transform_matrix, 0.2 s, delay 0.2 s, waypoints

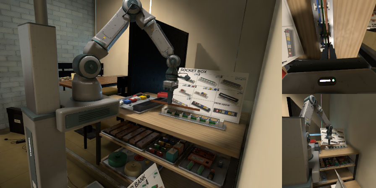R 413 -274 86, 0 0 -100, -98 -18 0, 4. Base. Camera -367 -729 323, 74 64 -22, 66 -75 5
matrix: 0.177 -0.984 0.001 0.413 -0.984 -0.177 0.000 -0.274 0.000 -0.001 -1.000 0.086; gripper: 0.004
base: 0.000 0.000 0.000

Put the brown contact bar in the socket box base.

matrix: 0.239 -0.971 0.001 0.422 -0.971 -0.239 -0.010 -0.320 0.010 0.001 -1.000 0.084; gripper: 0.000
base: 0.000 0.000 -0.001
